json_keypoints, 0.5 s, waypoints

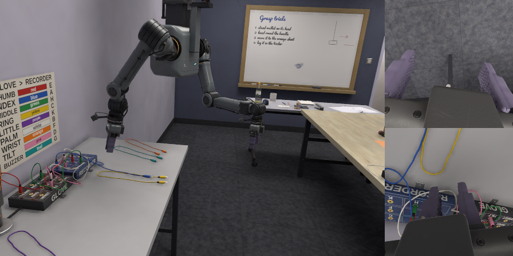R -41 -566 942, -14 -15 -98, 74 -68 0, 26. L 489 49 875, 0 0 -100, 0 -100 0, 94. Base. Camera 804 -1567 1436, -38 88 -29, 91 41 5
{"right": {"points": [-24.2, -547.9, 1059.6, -57.7, -550.6, 942.1, -23.7, -581.9, 942.2]}, "left": {"points": [489.1, 48.8, 994.7, 489.2, -8.2, 874.7, 489.1, 105.8, 874.7]}, "base": [0.0, 0.0, 0.000]}

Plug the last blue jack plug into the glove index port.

{"right": {"points": [68.1, -502.6, 990.8, 7.9, -497.6, 884.6, 21.6, -541.8, 884.8]}}
